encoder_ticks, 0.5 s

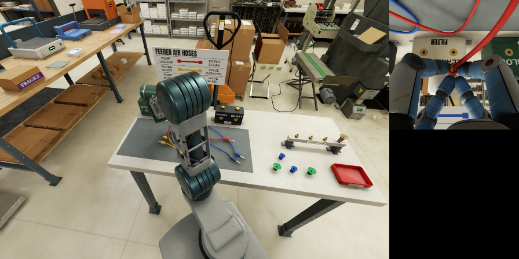R joints -3 -5 5 135 30 2 -13, 647 -101 133, 59 -42 -69, 81 29 51, 14, tips 0 -22 156, 18 0 155, 0 11 152, -9 0 151. Torso joints 595. Base. Head -27 46. Camera 12 127 706, 62 -31 -72, -45 -89 0
2013,1993,2107,3583,2388,2073,1899,14,0,-22,156,18,0,155,0,11,152,-9,0,151,595,0,0,2048,1743,2574

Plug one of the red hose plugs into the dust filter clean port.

2020,1996,2178,3586,2382,2005,1928,0,0,-10,151,2,0,147,0,4,148,-3,0,148,595,0,0,2048,1743,2574
